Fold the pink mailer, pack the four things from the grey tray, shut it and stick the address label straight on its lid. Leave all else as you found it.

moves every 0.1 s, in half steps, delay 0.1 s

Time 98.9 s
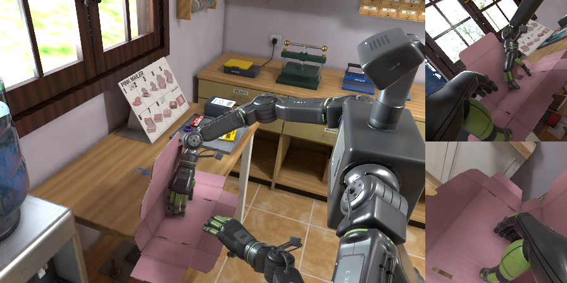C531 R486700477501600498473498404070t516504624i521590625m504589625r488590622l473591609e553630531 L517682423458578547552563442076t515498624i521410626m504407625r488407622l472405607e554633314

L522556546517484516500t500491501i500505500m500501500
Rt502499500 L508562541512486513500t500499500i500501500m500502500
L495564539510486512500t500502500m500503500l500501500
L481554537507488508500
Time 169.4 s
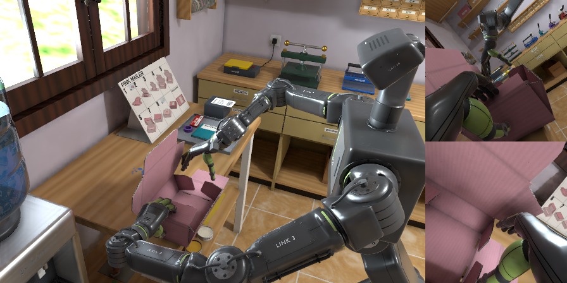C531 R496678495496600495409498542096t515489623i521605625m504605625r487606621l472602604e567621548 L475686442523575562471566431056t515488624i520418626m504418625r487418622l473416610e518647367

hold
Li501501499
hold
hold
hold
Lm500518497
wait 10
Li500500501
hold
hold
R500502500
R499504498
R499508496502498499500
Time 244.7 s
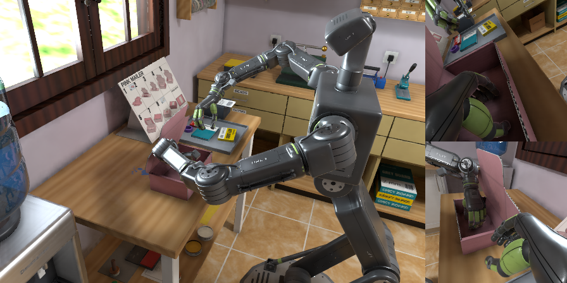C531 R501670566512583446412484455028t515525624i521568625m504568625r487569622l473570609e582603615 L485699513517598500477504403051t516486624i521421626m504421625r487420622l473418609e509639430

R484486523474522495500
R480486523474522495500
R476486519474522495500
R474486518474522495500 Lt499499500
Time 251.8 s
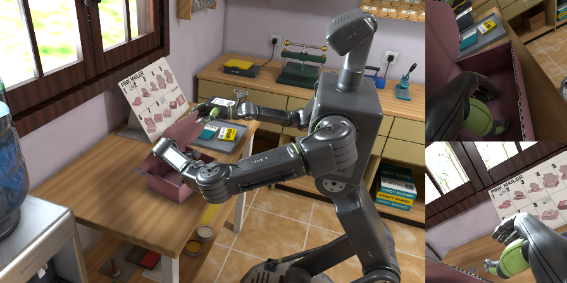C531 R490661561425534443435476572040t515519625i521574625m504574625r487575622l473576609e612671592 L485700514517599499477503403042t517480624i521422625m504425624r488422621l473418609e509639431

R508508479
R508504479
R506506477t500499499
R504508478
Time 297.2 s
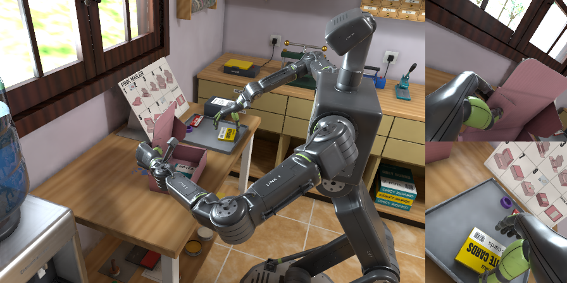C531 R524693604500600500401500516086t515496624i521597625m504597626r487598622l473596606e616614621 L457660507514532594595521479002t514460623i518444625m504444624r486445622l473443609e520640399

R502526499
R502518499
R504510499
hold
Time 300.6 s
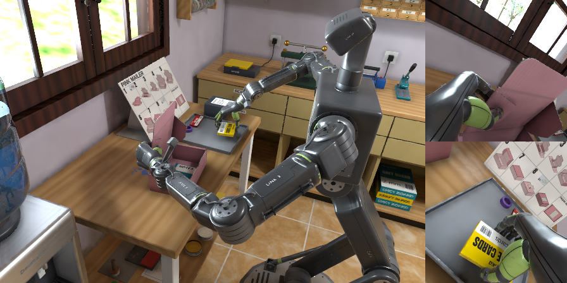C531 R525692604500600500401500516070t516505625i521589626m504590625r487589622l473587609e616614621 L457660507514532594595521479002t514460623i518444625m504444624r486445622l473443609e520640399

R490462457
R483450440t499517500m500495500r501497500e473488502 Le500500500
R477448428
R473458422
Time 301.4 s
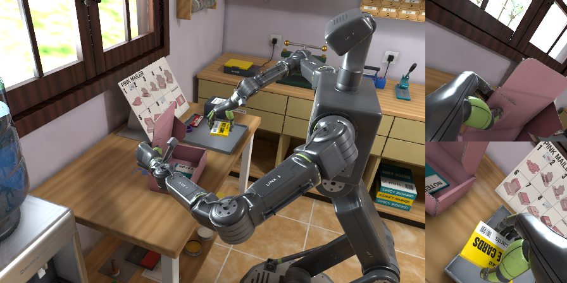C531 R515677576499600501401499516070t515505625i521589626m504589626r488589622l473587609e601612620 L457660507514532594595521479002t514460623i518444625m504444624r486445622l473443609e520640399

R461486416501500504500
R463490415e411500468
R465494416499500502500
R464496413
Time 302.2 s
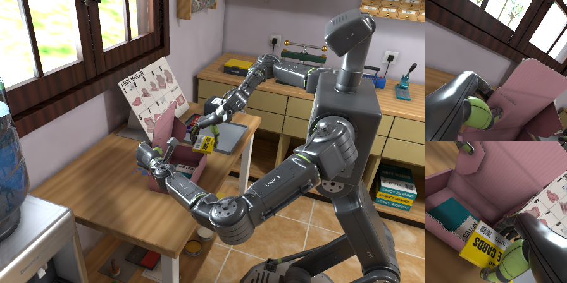C531 R499675538496600501402496517070t515505625i521589626m504589626r488589622l473587609e563614603 L457660507514532594595521478002t514460623i518444625m504444624r486445622l473443609e520640399

R471500423501506502500e439508434
R463498438501506502500
R453500453500508500500
R444502466498508501500
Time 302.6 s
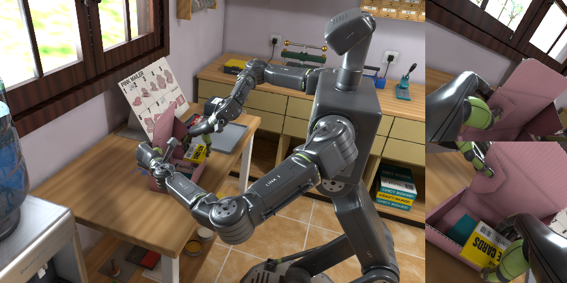C531 R491675523495600502402494521070t515505625i521589626m504589626r488589622l473587609e549616588 L457660507514532594595521479002t514460623i518444625m504444624r486445622l473443609e520640399

R442508479498508501500
R451520496500508500500e482508468
R464532504499506498500
R479540506
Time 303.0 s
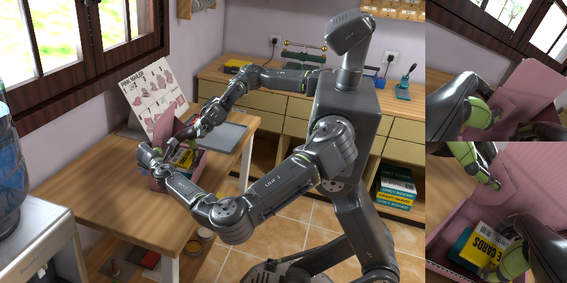C531 R479679519496600502404496527070t515505625i521589626m504589626r488589622l473587609e543618579 L457660507514532594595521478002t514460623i518444625m504444624r486445622l473443609e520640399

R491544505499502498500
R499546502499502496500
R501542502t501517499i499490500r500497500
R501534502498500499500
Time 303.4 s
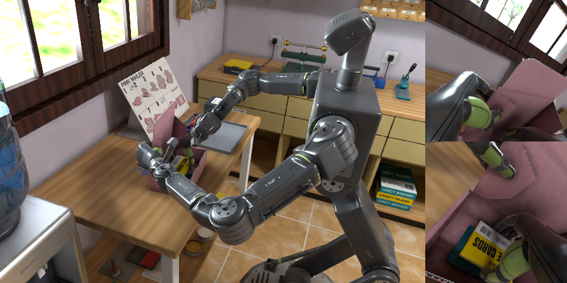C531 R477689519499600501404499529070t515505625i521589626m504589626r488589622l473587609e543623576 L457660507514532594595521478002t514460623i518444625m504444624r486445622l473443609e520640399

R502520501
hold
R502500501500500500500
Lt500476489r501506497
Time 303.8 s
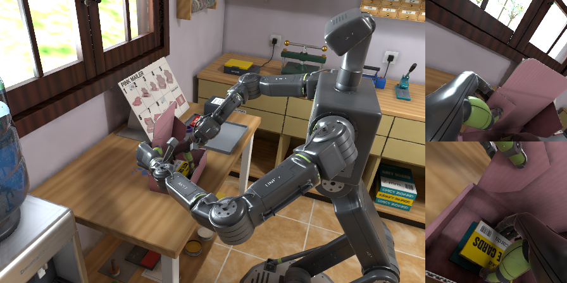C531 R477693519499600500404499529069t515505625i521589626m504589626r487589622l473587609e543626575 L457660507514532594595521478002t514460623i518444625m504444624r486445622l473443609e520640399

hold
hold
R502496501
R503496503
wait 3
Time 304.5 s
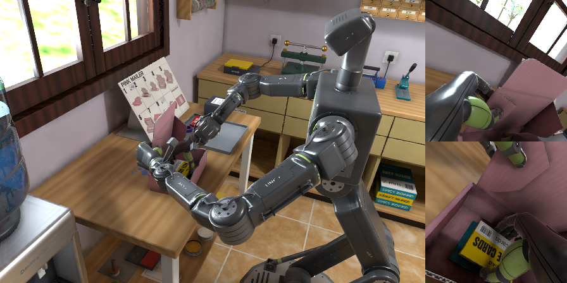C531 R477693520500600500404499529069t515505625i521589626m504589626r487589622l473587609e543626575 L457660507514532594595521478002t514461623i518444625m504444623r486445622l473443609e520640399

R501504502
R501508504e497500497
R502510501
R502506499
R502504499
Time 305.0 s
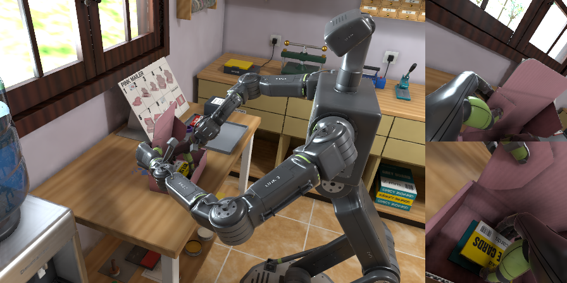C531 R477695520500600500404499529069t515505625i521589626m504589626r487589622l473587609e543627575 L457660507514532594595521478002t514461623i518444625m504444623r486445622l473443609e520640399

Rt499517500i500490500m501496500r500497500
R502498501
hold
Rt500513500i500493500m500497500r500498500
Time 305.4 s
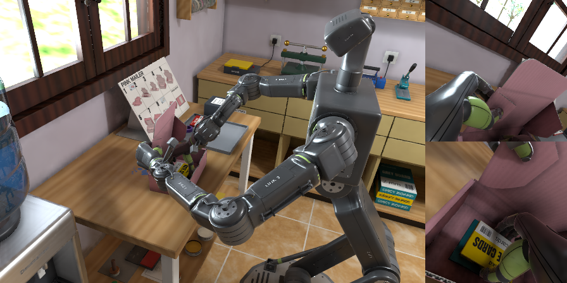C531 R477696520500600501404499529070t515505625i521589626m504589626r487589622l473587609e543627575 L457660507514532594595521478002t514461623i518444625m504444623r486445622l473443609e520640399

Rt500504500i500498500m500499500r500499500
R502498501t500499500i500501500m500501500r500501500l500501500
Rt500497500i500503500m500503500r500503500l500503500
Rt500496500i500505500m500505500r500505500l501502500
Rl501501500
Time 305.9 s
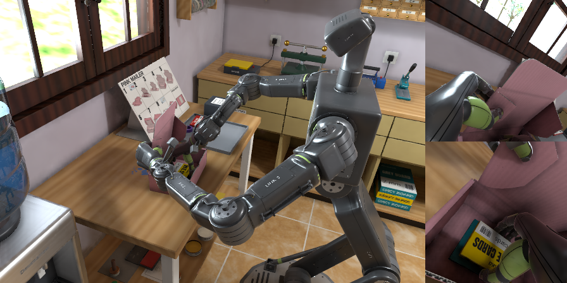C531 R477696520500600501404499529075t515502625i521592625m504592626r487591622l473589609e543627575 L457660507514532594595521478002t514461623i518444625m504444623r486445622l473443609e520640399

Rr500504500l500507497
Rt500499500r500502500l499507497
R502494501
R502468499501498502500
R504442499501498504500
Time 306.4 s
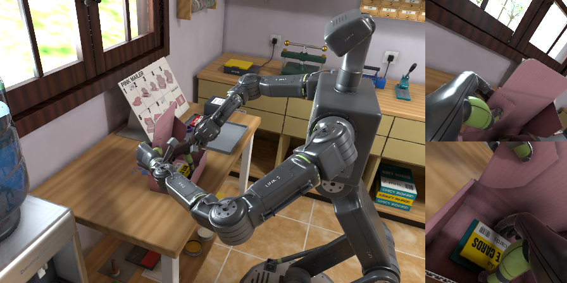C531 R477695520500600500404499529081t515499625i521595625m504595626r487596622l473593608e543627575 L457660507514532594595521478002t514461623i518444625m504444623r486445622l473443609e520640399

R511430501501498504500
R522432504501496504500e504460522
R541444505501492504500
R554462507501492504500
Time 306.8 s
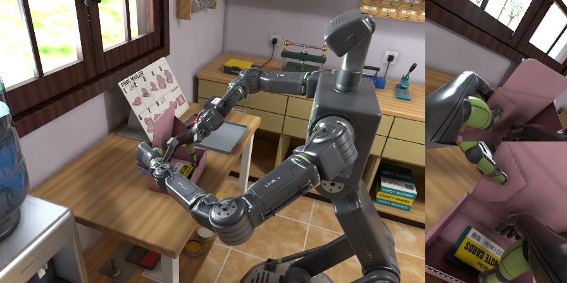C531 R479682520497600501404496526081t515499625i521595625m504595626r487596622l473593608e543620579 L457660507514532594595521478002t514461623i518444625m504444623r486445622l473443609e520640399

R539480505
hold
hold
hold
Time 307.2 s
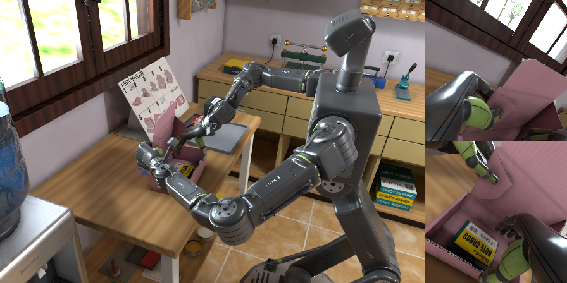C531 R487677521494600502403494523081t515499625i521595625m504595626r487596622l473593608e546617584 L457660507514532594595521478002t514461623i518444625m504444623r486445622l473443609e520640399

hold
R502498501
R513496509500498500500t500511500i500488500m500489500r500488500l499489501
R528496523
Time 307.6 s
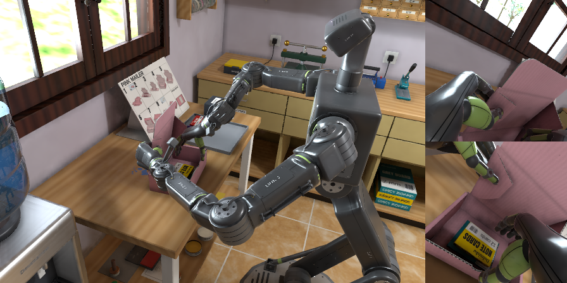C531 R487677521495600502403495523080t515499625i521594625m504594626r487595622l473593608e546617583 L457660507514532594595521478002t514461623i518444625m504444623r486445622l473443609e520640399

R542496544499496498500t500510500i500489500m500489500r500489500l499494501
R550496565499494498500t500508500l500498500e547488561
R546496580499496498500t500502500i500497500m500496500r500496500l500499500
R535498590499498496500t500502500i500498500
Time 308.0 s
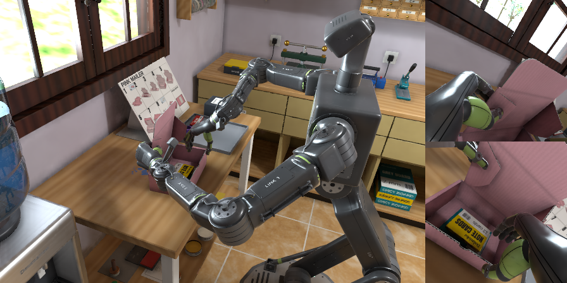C531 R495677531495600501402495519054t515512625i521581626m504582626r487582622l473583609e553616593 L457661507514532594595521478002t514461623i518444625m504444623r486445622l473443609e519640398

R524498595i500498500e573490564
R522504596t500508499i500495499m500497499
R523506593t500502500i500498500m500498500
R519506594499502498500i500501500m499500500e573492543
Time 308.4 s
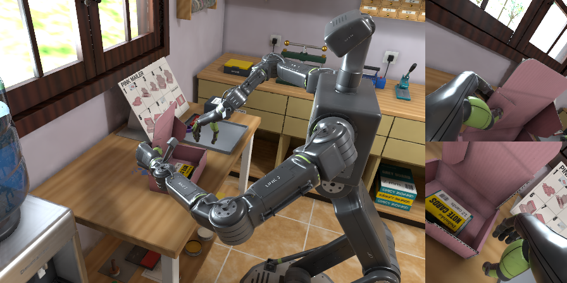C531 R501677552497600501402497519046t515516624i521577625m504579625r487580622l473582609e568614607 L457660507514532594595521478002t514461623i518444625m504444623r486445622l473443609e520640398

R513502594500502500500
R505498594501502502500i500502500m500501500
R498502594501504502500
R490504595501504502500
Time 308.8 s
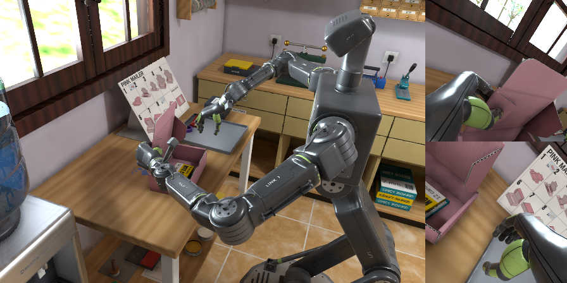C531 R503678572497600501402497520049t515515625i521579625m504579626r487580622l473582609e584613615 L457660507514532594595521478002t514461623i518444625m504444623r486445622l473443609e520640398

R484510594501504502500e530496510
R479512594501504504500
R476514595501504504500
R475516593
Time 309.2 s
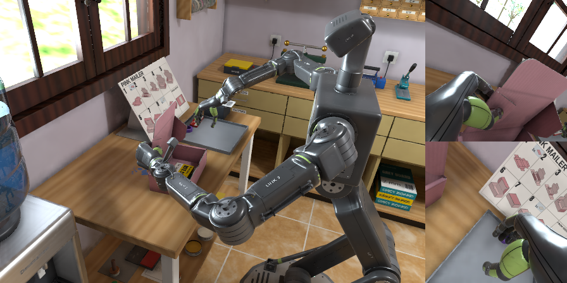C531 R498680593495600501403495523049t515515625i521579625m504579626r487580622l473582609e591613618 L457660507514532594595521478002t514461623i518444625m504444623r486445622l473443609e519640398

R473516593501504504500
R474516591503504503500
R473520587e479502494
R474526583501502502500
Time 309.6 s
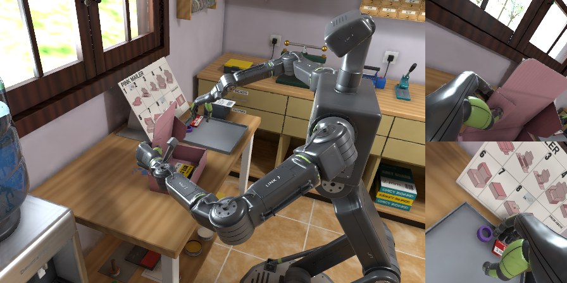C531 R492685613494600502403494525049t515515625i521579625m504579626r487580622l473582609e591614618 L457660507514532594595521479002t514461623i518444625m504444623r486445622l473443609e519640398

R477528571
R483528555
R487518535
R494506514
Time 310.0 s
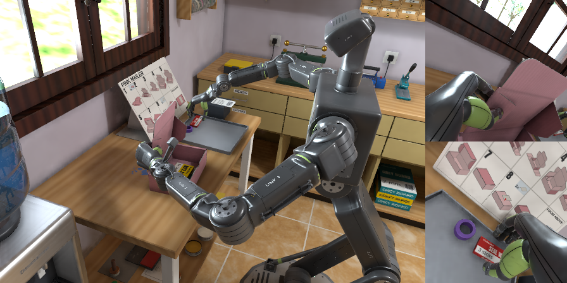C531 R487691627493600502404493526049t515515625i521579625m504579626r487580622l473582609e585617616 L457660507514532594595521479002t514461623i518444625m504444623r486445622l473443609e520640398

hold
hold
hold
hold
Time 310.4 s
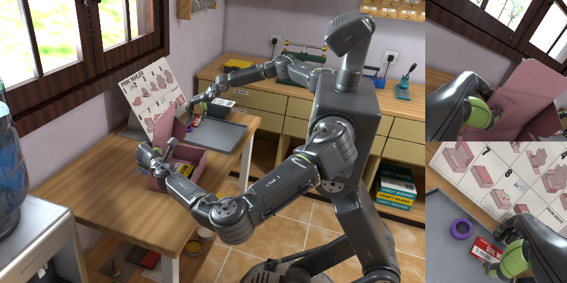C531 R487692629493600502404493526049t515515625i521579625m504579626r487580622l473582609e584618615 L457660507514532594595521479002t514461623i518444625m504444623r486445622l473443609e520640398

R501498498
R501498496
hold
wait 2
R500512500499500496500 Lt500475488m500507497r501505498
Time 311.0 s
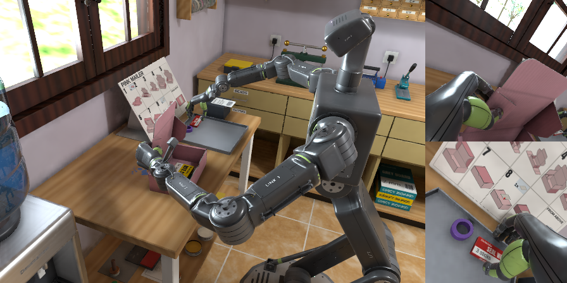C531 R487692628493600502404493526049t515515625i521579625m504579626r487580622l473582609e584618615 L457660507514532594595521479002t514461623i518444625m504444623r486445622l473443609e520640398

R496528501498500494500
R498532501
R501528502501500498500
R502518501
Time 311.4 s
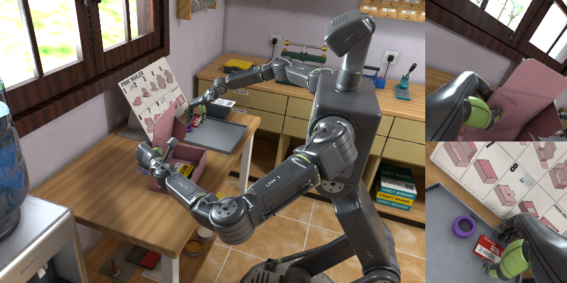C531 R486697628496600501404496526049t515515625i521579625m504579626r487580622l473582609e581620614 L457660507514532594595521479002t513461623i518444625m503444624r486445622l473443609e520640398

R502510499500500500500
R502504499
hold
hold
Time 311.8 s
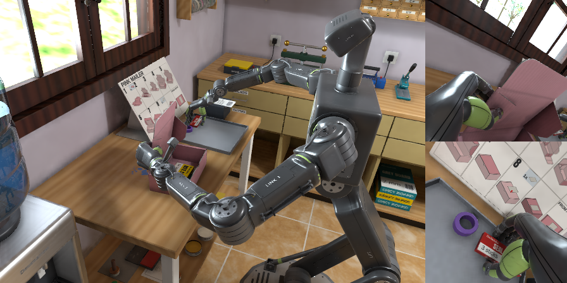C531 R486699629496600501404496526050t515515625i521579625m504579626r487580622l473582609e580621613 L457660507514532594595521479002t513461623i518444625m503444624r486445622l473443609e520640398

Rt500505500i500495500m500495500r500495500l500495500
hold
Ri500495500m500495500r500495500l500495500
Rt500506500i500495500m500495500r500495500l500495500
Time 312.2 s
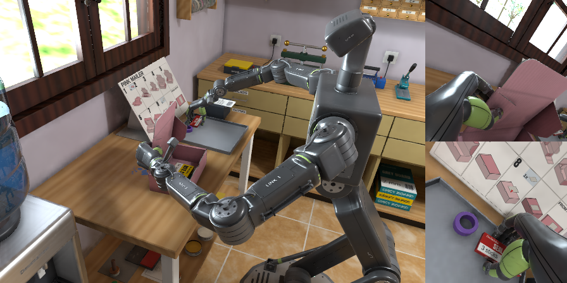C531 R486699629497600501403496526045t515515625i521575625m504575626r487576622l473578609e580621613 L457660507514532594595521479002t513461623i518444625m503444624r486445622l473443609e520640399

Ri500495500m500494500r500495500l500495500
Ri500495500m500494500r500495500l500495500
Rt500507500i500495500m500494500r500495500l500495500
Rt500502499i500495500m500500499r500494500l500495500
